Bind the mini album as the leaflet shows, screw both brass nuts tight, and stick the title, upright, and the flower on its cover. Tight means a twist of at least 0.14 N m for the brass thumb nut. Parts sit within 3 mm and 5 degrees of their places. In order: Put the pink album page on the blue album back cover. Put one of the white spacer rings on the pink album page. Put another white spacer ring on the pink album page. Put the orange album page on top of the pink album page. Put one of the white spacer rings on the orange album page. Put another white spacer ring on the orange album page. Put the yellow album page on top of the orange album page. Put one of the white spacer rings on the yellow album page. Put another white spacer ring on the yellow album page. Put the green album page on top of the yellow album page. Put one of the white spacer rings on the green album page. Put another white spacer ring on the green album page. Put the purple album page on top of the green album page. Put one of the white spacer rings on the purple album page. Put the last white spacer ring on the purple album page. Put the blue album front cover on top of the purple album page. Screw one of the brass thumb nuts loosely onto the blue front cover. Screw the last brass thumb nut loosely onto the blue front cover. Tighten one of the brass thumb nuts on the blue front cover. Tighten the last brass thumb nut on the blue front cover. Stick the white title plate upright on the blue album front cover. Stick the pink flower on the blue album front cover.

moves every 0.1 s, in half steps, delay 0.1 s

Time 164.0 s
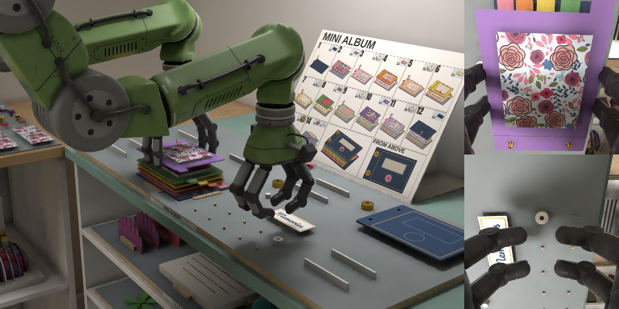C519 R516607486500600500418500443024t518480631i518520630m482519630r482481631e453553443 L475606551501600496419499442104t518561647i518441647m482441647r482560647e402546526

L498516498
hold
hold
hold
L498500500
Lt500492501i500514501m500513501r500483502
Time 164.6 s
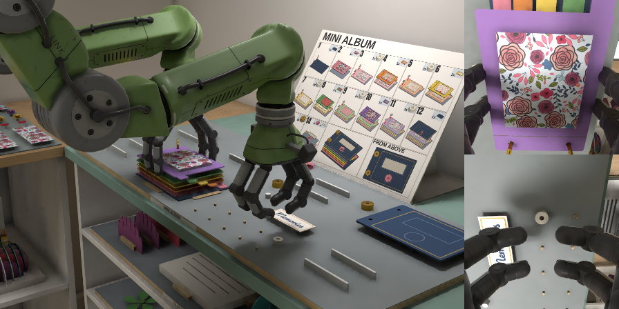C519 R516608486500600500418500443024t518480631i518520630m482519630r482481631e453553443 L475608551502600496419499442104t518561647i518441647m482441647r482560647e402547526

Lt500497501i500505501m500504501r500494501
Lt500501500i500499500m500499500r500501500
Lt500501500i500499500m500499500r500501500
Lt500502500i500498500m500499500r500502500
Lt500502500i500498500m500498500r500502500
Lt500506499i500494500m500494500r500506500
